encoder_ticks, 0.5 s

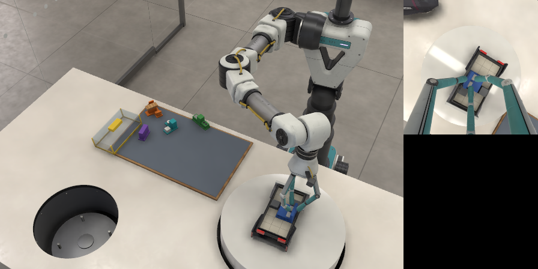R joints 103 12 -85 62 -96 92 -37, 690 36 161, 22 0 -97, -6 -100 -1, 21, tips 0 -17 199, 14 9 199, -14 8 200. Torso joints 297. Base. Camera 1506 116 1374, -61 -28 -75, -39 92 -3
3221,2189,1079,2754,957,3090,1625,21,0,-17,199,14,9,199,-14,8,200,297,0,0,2048

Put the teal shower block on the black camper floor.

3217,2372,1099,2994,952,3067,1719,39,0,-26,199,22,13,199,-22,12,200,297,0,0,2048
